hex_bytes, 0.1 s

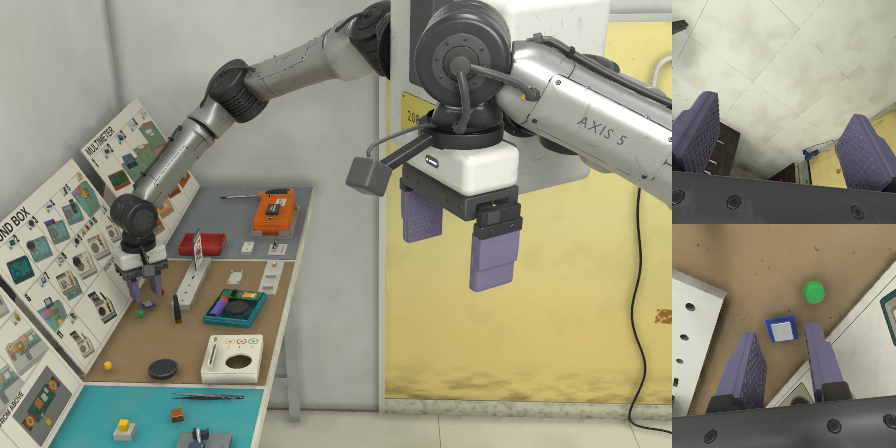R -414 808 1418, 0 100 0, -83 0 -56, 34. L 98 316 619, 0 100 0, -46 0 89, 94. Base. Camera 847, -1 42 91, 100 2 0

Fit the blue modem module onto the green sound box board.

7FA80183D800800800A3E800800800800800800000800800800
